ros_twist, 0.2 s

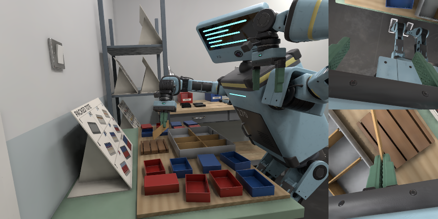R 541 -19 113, 17 39 -91, 92 -40 1, 2. L 213 297 295, 0 0 -100, 0 -100 0, 110. Base. Camera 610 909 344, -8 -98 -16, -99 9 -5

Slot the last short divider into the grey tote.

right_twist: {linear: {x: -0.100, y: -0.028, z: 0.000}, angular: {x: -0.04, y: 0.00, z: -0.69}}
right_gripper: {position: 0.000}
left_twist: {linear: {x: 0.000, y: 0.000, z: 0.000}, angular: {x: 0.00, y: 0.00, z: 0.00}}
left_gripper: {position: 0.110}
cmd_vel: {linear: {x: 0.000, y: 0.000}, angular: {z: 0.00}}
